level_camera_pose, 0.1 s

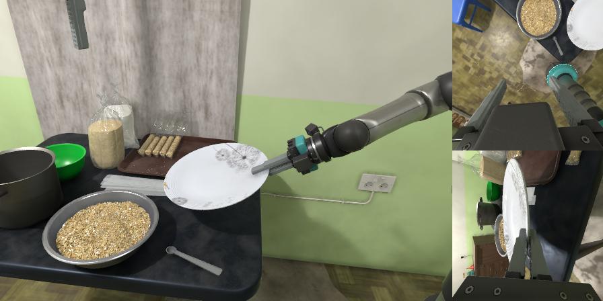R 99 371 597, -80 57 19, 58 82 -1, 6. L -188 41 290, 0 100 0, 77 0 64, 80. Camera 510, 2 47 88, 100 -5 0
R525593399420557519558582499006 L453510323500600500577500564080

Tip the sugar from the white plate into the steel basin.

R528598397417550523550586494000
